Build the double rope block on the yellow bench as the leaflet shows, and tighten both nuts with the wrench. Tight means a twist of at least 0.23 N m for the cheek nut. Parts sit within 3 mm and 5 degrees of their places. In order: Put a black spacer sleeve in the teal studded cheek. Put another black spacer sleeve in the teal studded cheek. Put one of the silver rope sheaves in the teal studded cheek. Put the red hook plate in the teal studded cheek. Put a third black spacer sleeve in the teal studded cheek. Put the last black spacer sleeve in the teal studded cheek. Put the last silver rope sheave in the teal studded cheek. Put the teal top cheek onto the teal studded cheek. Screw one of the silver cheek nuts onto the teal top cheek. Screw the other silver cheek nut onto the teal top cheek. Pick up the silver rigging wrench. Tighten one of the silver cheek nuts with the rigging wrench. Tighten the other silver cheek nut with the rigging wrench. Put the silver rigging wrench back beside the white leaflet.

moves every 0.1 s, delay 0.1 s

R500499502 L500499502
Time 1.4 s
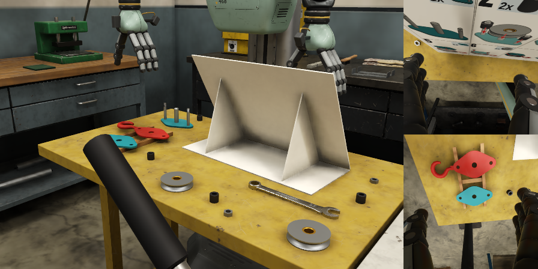C519 R451544533500600500573500431126t500425645i523574647m500574647r477574647e432460603 L569551491500600500427500569126t500576645i523426647m500426647r477426647e632446513

L500497502500498500500
L500495503500496500500
L501493505500493500500
L501491506500490500500
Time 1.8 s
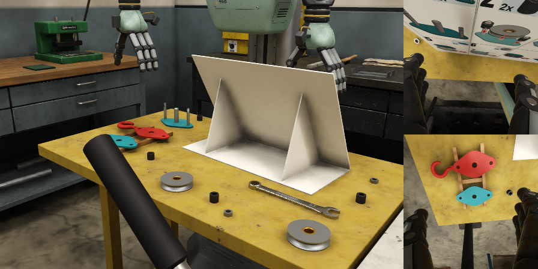C519 R451544533500600501573500431126t500425645i523574647m500574647r477574647e432460603 L569549491500600500424499565126t500576645i523426647m500426647r477426647e632446514

L501487508499487500500
L501484509499484500500
L501483510500482500500
L501484510501482500500e500490506
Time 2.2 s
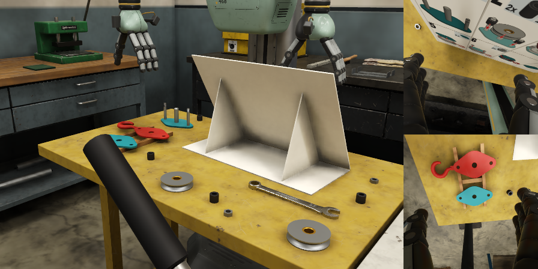C519 R451544533500600501573500431126t500425645i523574647m500574647r477574647e432460603 L569544494499600500412500547126t500576645i523426647m500426647r477426647e634445516

L500486509500483500500e497483509
L500487508500483500500
L500487509500482500500e499491506
L499487508500482500500
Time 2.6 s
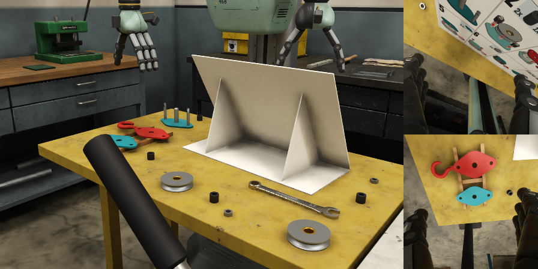C519 R451544533500600501573500431126t500425645i523574647m500574647r477574647e432461603 L569538497499600500402499521126t500576645i523426647m500426647r477426647e635440520

L499489508500482500500
L498490507500482500500
L497490508500482500500
L497491508500483500500
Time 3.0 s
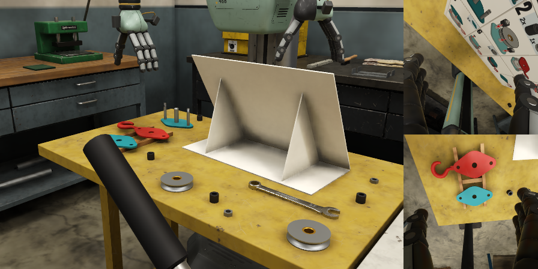C519 R451544533500600501573500431126t500425645i523574647m500574647r477574647e432460603 L568533500499600499400499493126t500576645i523426647m500426647r477426647e635438522

L497492508500483500500
L496491507500482500500
L496491507500482500500
L496492508501482500500
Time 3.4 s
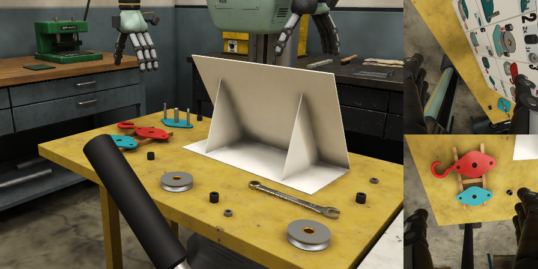C519 R451544533500600501573500431126t500425645i523574647m500574647r477574647e432460603 L566530503500600499406499467126t500576645i523426647m500426647r477426647e635436523

L496493508501482500500
L496493507500483500500
L497493507500483500500
L496492507500482500500
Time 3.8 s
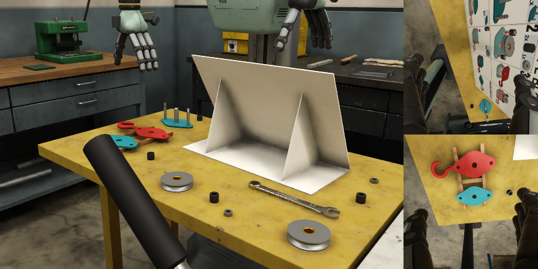C519 R451544533500600501573500431126t500425645i523574647m500574647r477574647e432460603 L564527506500600500418500442126t500576645i523426647m500426647r477426647e634434524

L496493507500482500500
L495494507500482500500
L495494508500482500500
L495494508500483500500
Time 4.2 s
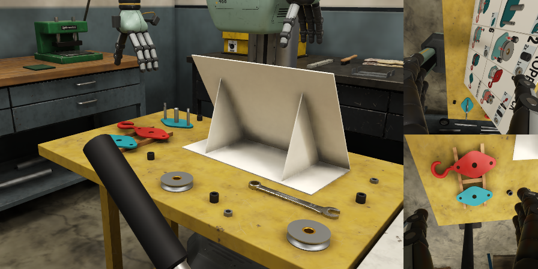C519 R451544533500600501573500431126t500425645i523574647m500574647r477574647e432460603 L562524508500600500438500422126t500576645i523426647m500426647r477426647e633433524

L495494507500483500500
L495493507500482500500
L495493507500482500500
L495494507500482500500
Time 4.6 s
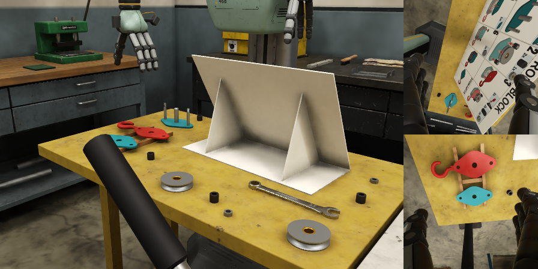C519 R451544533500600501573500431126t500425645i523574647m500574647r477574647e432460603 L560522511500600500461500408126t500576645i523426647m500426647r477426647e632431525

L495494507500482500500
L495494508500482501500
L495494508500482501500
L496494507500483500500
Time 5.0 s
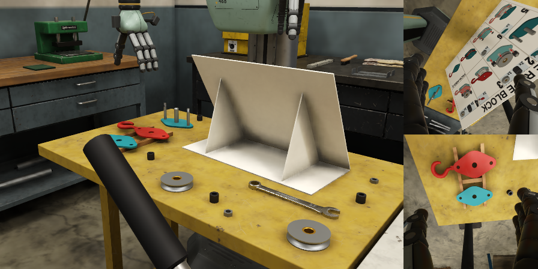C519 R451544533500600501573500431126t500425645i523574647m500574647r477574647e432460603 L558520513500600500488500401126t500576645i523426647m500426647r477426647e630429526

L496494507500482500500
L495494508500482500500
L496494508500483500500
L496493507500483500500
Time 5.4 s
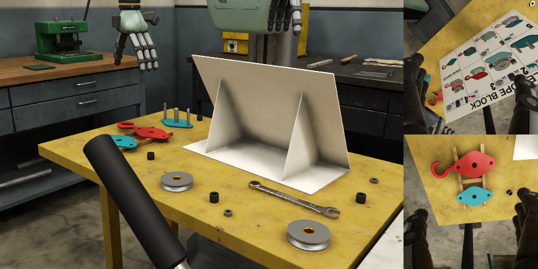C519 R451544533500600501573500431126t500425645i523574647m500574647r477574647e432460603 L556517516500600500516500401126t500576645i523426647m500426647r477426647e629427526

L495493506500482500500
L494494507500482500500
L494494507500482500500
L495494507500482500500
